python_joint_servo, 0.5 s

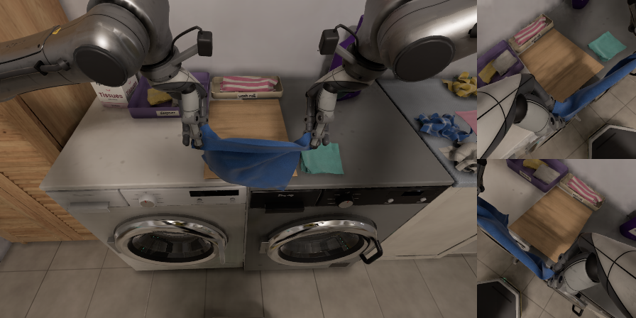R joints 133 69 -124 139 103 -45 76, 462 -149 228, -44 9 -89, 89 16 -43, 0, tips 18 45 135, 26 55 136, 6 54 135, -11 51 131. L joints 74 54 -48 137 90 -96 91, 462 79 227, -44 -9 -89, -89 16 42, 0, tips 18 -45 135, 24 -56 136, 7 -51 136, -11 -52 131. Torso joints 703. Base. Head 0 49. Camera 133 0 548, 66 0 -75, 0 -100 0
right.servo_j([2.324, 1.212, -2.157, 2.422, 1.800, -0.784, 1.322])
right.gripper.move(0.000)
right.move_thumb(0.018, 0.045, 0.135)
right.move_index(0.026, 0.055, 0.136)
right.move_middle(0.006, 0.054, 0.135)
right.move_ring(-0.011, 0.051, 0.131)
left.servo_j([1.294, 0.942, -0.839, 2.388, 1.575, -1.677, 1.593])
left.gripper.move(0.000)
left.move_thumb(0.018, -0.045, 0.135)
left.move_index(0.024, -0.056, 0.136)
left.move_middle(0.007, -0.051, 0.136)
left.move_ring(-0.011, -0.052, 0.131)
torso.move(0.703)
base.move(0.000, 0.000, 0.000)
head.move(0.000, 0.851)

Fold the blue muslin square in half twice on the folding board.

right.servo_j([2.295, 1.201, -2.175, 2.434, 1.742, -0.766, 1.356])
right.move_thumb(0.020, 0.067, 0.125)
right.move_index(0.022, 0.040, 0.130)
right.move_middle(0.006, 0.048, 0.132)
left.servo_j([1.266, 0.939, -0.856, 2.397, 1.544, -1.667, 1.588])
left.move_thumb(0.020, -0.067, 0.126)
left.move_index(0.021, -0.040, 0.130)
left.move_middle(0.006, -0.045, 0.132)
